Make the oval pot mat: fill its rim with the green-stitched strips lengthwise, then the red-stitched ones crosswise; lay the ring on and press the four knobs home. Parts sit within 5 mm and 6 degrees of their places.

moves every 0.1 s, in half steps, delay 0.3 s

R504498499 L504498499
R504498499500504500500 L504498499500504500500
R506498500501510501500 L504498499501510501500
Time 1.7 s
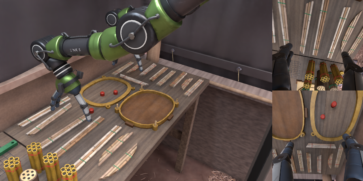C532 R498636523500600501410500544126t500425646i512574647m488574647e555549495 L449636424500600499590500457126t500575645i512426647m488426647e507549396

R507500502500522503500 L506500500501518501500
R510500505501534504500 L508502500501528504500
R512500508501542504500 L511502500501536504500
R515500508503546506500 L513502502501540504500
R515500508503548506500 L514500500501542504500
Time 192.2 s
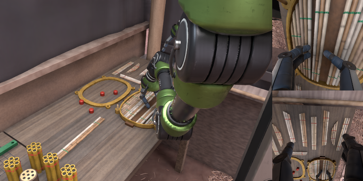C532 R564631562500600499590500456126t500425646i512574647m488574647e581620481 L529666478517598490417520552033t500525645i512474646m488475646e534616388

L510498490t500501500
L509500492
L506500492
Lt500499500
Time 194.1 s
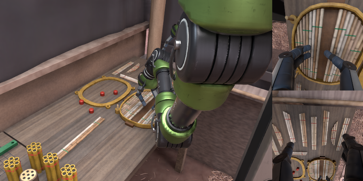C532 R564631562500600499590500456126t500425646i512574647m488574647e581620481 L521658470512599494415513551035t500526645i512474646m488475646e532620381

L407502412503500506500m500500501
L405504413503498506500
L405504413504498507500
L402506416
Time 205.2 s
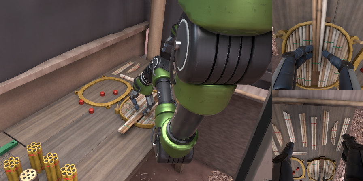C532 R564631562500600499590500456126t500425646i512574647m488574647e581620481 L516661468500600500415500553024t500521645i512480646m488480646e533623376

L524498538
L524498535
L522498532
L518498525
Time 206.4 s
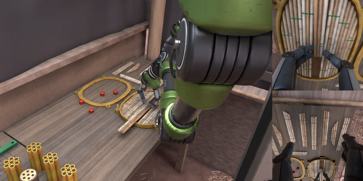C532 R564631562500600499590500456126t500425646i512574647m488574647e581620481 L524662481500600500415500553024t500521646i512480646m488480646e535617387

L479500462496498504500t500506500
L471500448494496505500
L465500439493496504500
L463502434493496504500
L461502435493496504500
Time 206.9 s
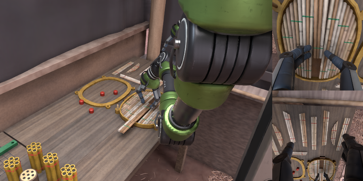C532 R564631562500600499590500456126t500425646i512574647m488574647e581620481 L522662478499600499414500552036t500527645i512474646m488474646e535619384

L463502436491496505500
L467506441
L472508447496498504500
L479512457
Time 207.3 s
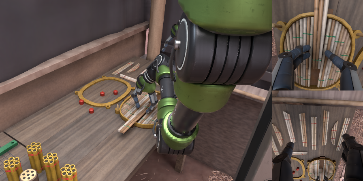C532 R564631562500600499590500456126t500425646i512574647m488574647e581620481 L516662468497600495413500550038t500528646i512473646m488473646e533622377

L484512468
L491508481
hold
hold
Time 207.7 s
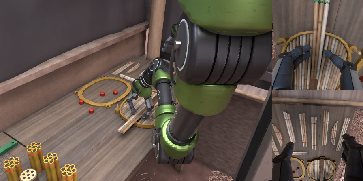C532 R564631562500600499590500456126t500425646i512574647m488574647e581620481 L512664461495600493413499549038t500528646i512473646m488473646e532625371

Lm500499501
hold
hold
hold
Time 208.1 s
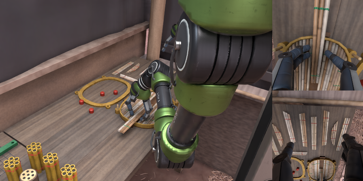C532 R564631562500600499590500456126t500425646i512574647m488574647e581620481 L511664459495600493413499549038t500528646i512473646m488474646e532625370

hold
L500502497
Lt500495500i500504500m500503501
Li500505500m500504500
L500502497499498501500t500495500m500505500
Lt500496500i500505500m500505500
Lt500499500i500501500m500501500
L500502497500500500500t500497499i500502500m500502500
Li500502499
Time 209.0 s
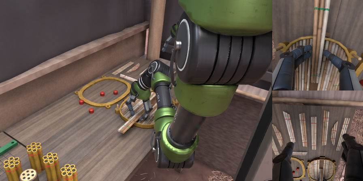C532 R564631562500600499590500456126t500425646i512574647m488574647e581620481 L511664459495600492413499549029t500523646i512477647m488476646e532625371

L500502497t500496499i500503499m500502500
hold
hold
hold
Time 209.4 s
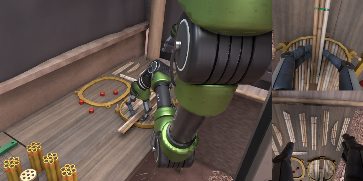C532 R564631562500600499590500456126t500425646i512574647m488574647e581620481 L511664459495600492413500549027t500522645i512478647m488477646e532625371

hold
L503500503
L504498507
L508498517
L512496522503502500500
L517498530
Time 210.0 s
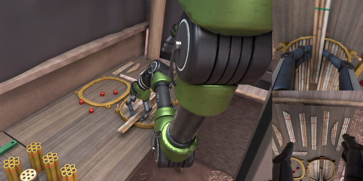C532 R564631562500600499590500456126t500425646i512574647m488574647e581620481 L511664460495600492413500549027t500521645i512478647m488477646e532625371

L523498536
L525498542503502497500
L530498543
L530498546503502497500
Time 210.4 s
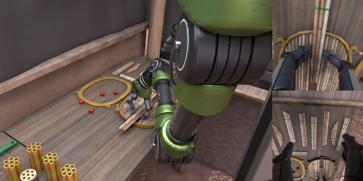C532 R564631562500600499590500456126t500425646i512574647m488574647e581620481 L513664464495600493413499549027t500521645i512478647m488477647e533623375

L531500545504502499500
L528500545
L527500541504500499500
L526500536504500499500
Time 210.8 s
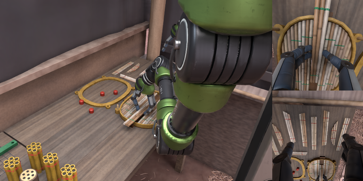C532 R564631562500600499590500456126t500425646i512574647m488574647e581620481 L518664471496600494413500550027t500521645i512478647m488477647e534621381

L523498531
L518498525503502497500
L512498519
L508498512
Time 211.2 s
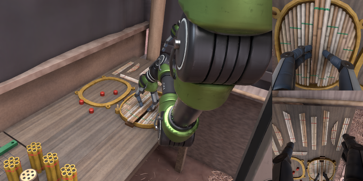C532 R564631562500600499590500456126t500425646i512574647m488574647e581620481 L521664478497600496414500550027t500521645i512478647m488477646e535618386

hold
hold
hold
hold
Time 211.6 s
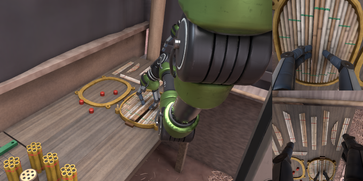C532 R564631562500600499590500456126t500425646i512574647m488574647e581620481 L523664481498600496414500551027t500521645i512478647m488477647e535617388

L503500503
L505500506501498499500
L505498506
hold
L503500500504500499500
L500500497506500497500
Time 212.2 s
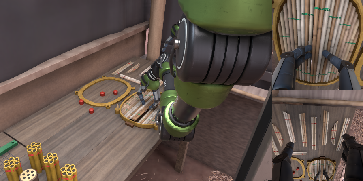C532 R564631562500600499590500456126t500425646i512574647m488574647e581620481 L524664481498600497414500551027t500521645i512478647m488477647e536616388

L500500497506500497500
Lt500498500
L500500497t500499500i500501500m500501500
Lt500501500i500499500m500499500
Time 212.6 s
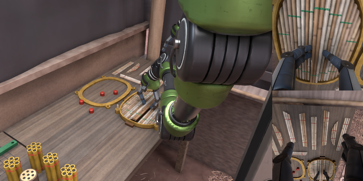C532 R564631562500600499590500456126t500425646i512574647m488574647e581620481 L524664482499600499414500550027t500521645i512478647m488477647e535617388

Lt500502500i500498500m500498500
Lt500504500i500496500m500496500
hold
Lt500504500i500499500m500497500
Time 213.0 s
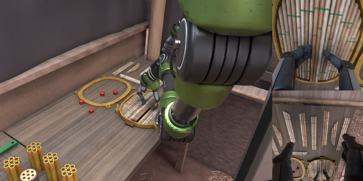C532 R564631562500600499590500456126t500425646i512574647m488574647e581620481 L524664482500600500414500550028t500522645i512477647m488476647e535617387

Lm500498500
Lm500498500
hold
Lt500501500
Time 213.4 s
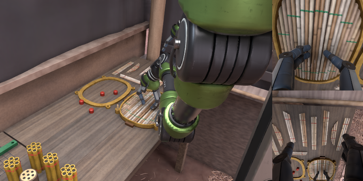C532 R564631562500600499590500456126t500425646i512574647m488574647e581620481 L524664482500600500414500550035t500526645i512474647m488473647e535617387

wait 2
L501484499
L499466496
L485444481500494500500t500501500m500501500
L466436461500488500500m500502500
L447444437500482500500
L433460420500478500500
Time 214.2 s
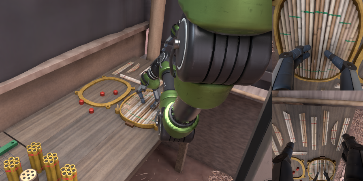C532 R564631562500600499590500456126t500425646i512574647m488574647e581620481 L523661481500600500413500550036t500526645i512474647m488472647e535617387

L425472411500476500500
L423480405500476500500
L421480407500474500500
L423478405499474501500
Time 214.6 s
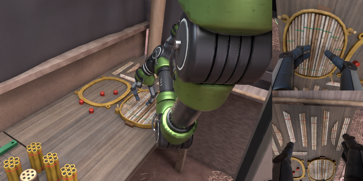C532 R564631562500600499590500456126t500425646i512574647m488574647e581620481 L514653471500600500409500540036t500527645i512474647m488474646e532621381

L421478404499474501500
L420478402500474503500
L418478404499474501500
L418480407500474500500
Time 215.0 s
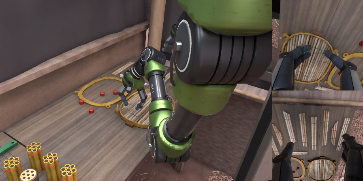C532 R564631562500600499590500456126t500425646i512574647m488574647e581620481 L502650457500600500404500528036t500527645i512474647m488474646e529624372

L420480408500474500500
L423480408500474500500
L424478407499474501500
L425478408499474501500
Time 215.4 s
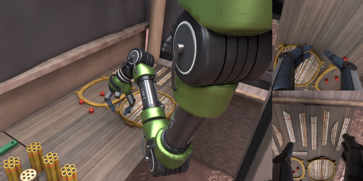C532 R564631562500600499590500456126t500425646i512574647m488574647e581620481 L489647443500600501401500514036t500527645i512474647m488474646e526627364

L429480413499476501500
L438482421499480501500
L450486437500484503500
L463490452501488501500
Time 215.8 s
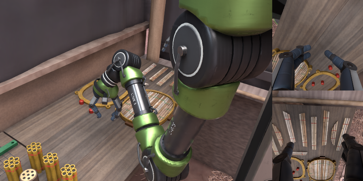C532 R564631562500600499590500456126t500425646i512574647m488574647e581620481 L477644429500600501400500500036t500527645i512474647m488474646e525628358

L480492470
L489496483500496500500
hold
hold
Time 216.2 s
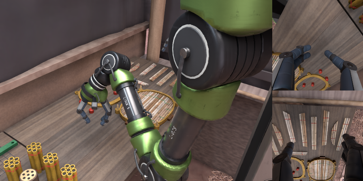C532 R564631562500600499590500456126t500425646i512574647m488574647e581620481 L470642420500600501400500493036t500527645i512474647m488474646e524629355

hold
hold
R499498496 L500498497
R497498494 L499498496 B500498500
R497498491 L496498493 B499497500
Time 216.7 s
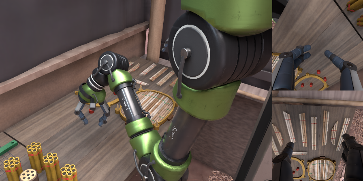C532 R564631562500600499590500456126t500425646i512574647m488574647e581620481 L470642420500600501400500492036t500527645i512474647m488474646e524629355

R496498490 L495498491 B499495500
R493498487 L493498487 B499494500
R489498483 L491500484 B499493500
R488498481 L488500481 B498492500
R485498478 L485500478 B498490500
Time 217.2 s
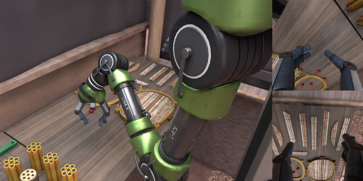C532 R564631563500600499590500456126t500425646i512574647m488574647e582620482 L470642420500600501400500492036t500527645i512474647m488474646e525629357

R484496477 L485498475 B498489500
R482498475 L484498474 B497489500
R481498474 L481500474 B497488500
R480498470 L478500468 B497486500
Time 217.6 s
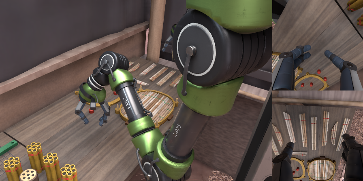C532 R564631563500600499590500456126t500425646i512574647m488574647e583621483 L470642420500600501400500492036t500527645i512474647m488474646e527629358

R478498468 L477498467 B497485500
R477500467 L476498468 B497485500
R476498465 L477498467 B497485500
R474496464 L474500464 B497484500
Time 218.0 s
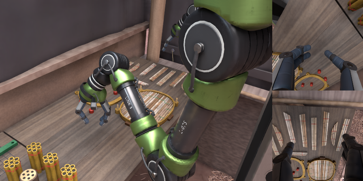C532 R565631563500600499590500456126t500425646i512574647m488574647e586623484 L470642421500600501400500492036t500527645i512474647m488474646e531629361

R473496462 L473500462 B496483500
R473498462 L473500462 B496483500
R473500462 L473498462 B496483500
R473498462 L473498462 B496483500
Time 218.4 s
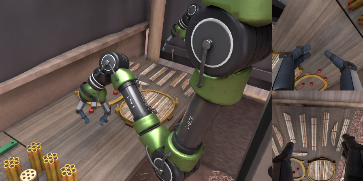C532 R565631564500600499590500456126t500425646i512574647m488574647e589624486 L470642421500600501400500492036t500527645i512474647m488474646e535629364

R472498461 L472498461 B496483500
R472498461 L472500461 B497483500
R472498461 L472500461 B497483500
R472498461 L473500462 B496483500
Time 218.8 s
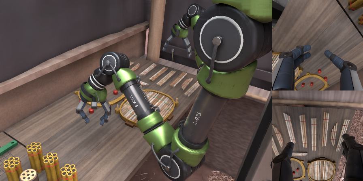C532 R565631564500600499590500456126t500425646i512574647m488574647e593626487 L471642421500600501400500492036t500527645i512474647m488474646e539630369

R473498462 L474498464 B496483500
R476498462 L476498462 B497484500
R476498465 L476498465 B497485500
R474498467 L474500467 B497485500
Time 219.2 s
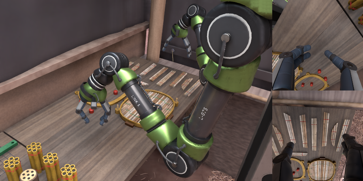C532 R565631564500600499590500456126t500425646i512574647m488574647e596627489 L471642421500600501400500492036t500527645i512474647m488474646e544630373

R477498467 L476500468 B497486500
R480498470 L478498468 B497487500
R481498471 L481498471 B497488500
R483496473 L483498473 B497489500
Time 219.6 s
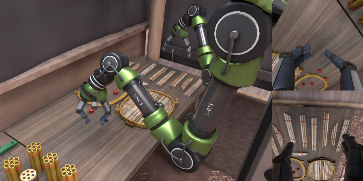C532 R565631564500600499590500456126t500425646i512574647m488574647e599628491 L471642421500600501400500492036t500527645i512474647m488474646e547630377

R482498475 L482500475 B498490500
R485498478 L485500478 B498491500
R487498480 L487500480 B499492500
R489500483 L489500483 B499493500
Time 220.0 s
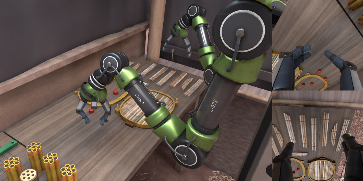C532 R565631564500600499590500456126t500425646i512574647m488574647e602628492 L471642421500600501400500492036t500527645i512474647m488474646e549630380

R492498486 L492498486 B499495500
R493498490 L495498488 B499496500
R496498490 L496498490
B500499500
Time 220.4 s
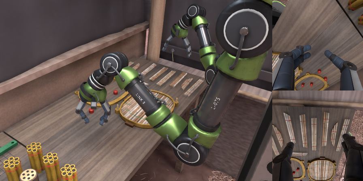C532 R565631564500600499590500456126t500425646i512574647m488574647e604629493 L470642421500600501400500492036t500527645i512474647m488474646e551630383

hold
hold
R500498497
hold
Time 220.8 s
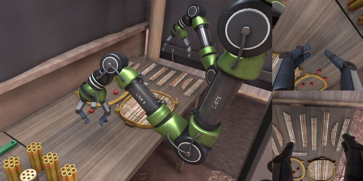C532 R565631563500600499590500456126t500425646i512574647m488574647e604629493 L470642421500600501400500492036t500527645i512474647m488474646e551630383

hold
R501496499 L501496499
R501486499e500486500 L501486499e499486501
R501468499e500468500 L501468499e499468501
R501450499e499452501 L501450499e499452501
R501438499e500444503 L501440499e499444501
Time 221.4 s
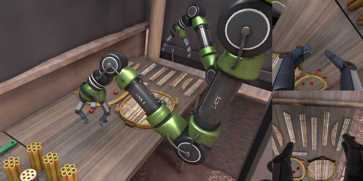C532 R564631563500600499590500456126t500425646i512574647m488574647e604628493 L470642421500600501400500492036t500527645i512474647m488474646e551629383

R503440497e500442500 L500442497e499442501
R501452499e500450497 L500452497e500450500
hold
hold
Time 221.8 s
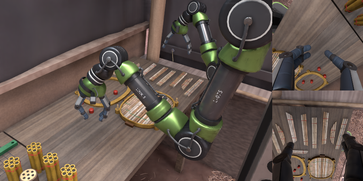C532 R564624563500600499590500456126t500425646i512574647m488574647e604621493 L470635421500600501400500492036t500527645i512474647m488474646e550622383

hold
L501498499
hold
hold
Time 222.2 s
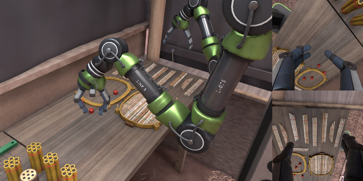C532 R564620563500600499590500456126t500425646i512574647m488574647e604617492 L470630421500600501400500492036t500527645i512474647m488474646e551618383

R489508502t500506500i500495500m500495500
R471522508500502500500t500512500i500491500m500491500
R446542518t500511500i500489500m500489500
R426558526500504500500t500511499i500489499m500489499
R410568532500504500500t500511500i500489500m500489500
